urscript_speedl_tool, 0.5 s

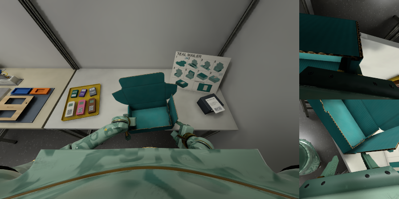R 148 591 179, -24 74 62, 23 -58 78, 70. L -131 660 261, 6 88 47, -100 6 1, 11. Base. Head 0 57. Camera 1548, 0 84 54, 100 0 0

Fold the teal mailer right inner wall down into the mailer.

speedl(in_tool([0.000, 0.000, 0.000, 0.00, 0.00, 0.00]), a=5) # right
rq_move(94) # right
speedl(in_tool([0.007, -0.005, 0.005, -0.17, -0.06, 0.06]), a=5) # left
rq_move(243) # left
set_base([0.000, 0.000, 0.000])
set_head([0.00, 0.00])
